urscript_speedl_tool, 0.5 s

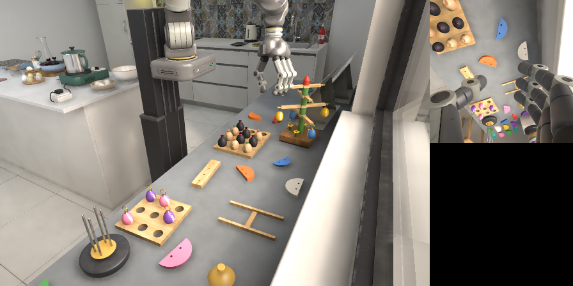R 200 306 978, 0 98 -18, 67 -13 -73, 51, tips 0 -38 176, 30 36 178, 0 36 178, -30 36 178. Base. Camera 1451, -2 48 88, 100 3 0

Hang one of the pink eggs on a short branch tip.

speedl(in_tool([-0.213, -0.043, 0.066, 0.04, 0.03, -0.35]), a=5)
rq_move(169)
set_thumb([0.000, 0.000, 0.000])
set_index([0.000, 0.000, 0.000])
set_middle([0.000, 0.000, 0.000])
set_ring([0.000, 0.000, 0.000])
set_base([0.000, 0.000, 0.000])
